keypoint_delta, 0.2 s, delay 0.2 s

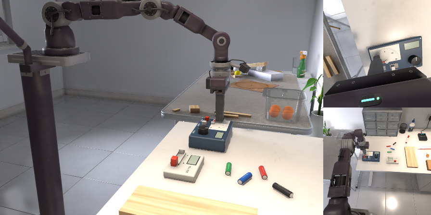R 197 339 976, 4 100 -1, -33 0 -94, 0. Camera 396, 0 30 95, 100 0 0

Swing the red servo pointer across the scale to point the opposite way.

R501496500499501500499501500
